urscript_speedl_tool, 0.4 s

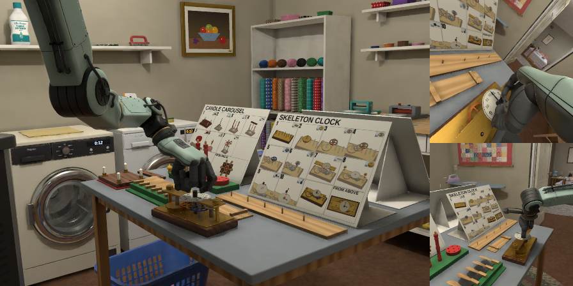R -64 332 1167, 7 100 -4, 85 -8 -52, 15, tips 23 32 129, 23 80 131, 8 53 85, -13 48 77. Base. Camera 415, 0 16 99, 100 3 0

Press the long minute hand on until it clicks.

speedl(in_tool([0.000, 0.000, -0.007, 0.00, 0.00, 0.00]), a=5)
rq_move(223)
set_thumb([0.000, 0.000, 0.000])
set_index([0.000, 0.000, 0.000])
set_middle([0.000, -0.001, 0.002])
set_ring([0.000, 0.000, 0.003])
set_base([0.000, 0.000, 0.000])
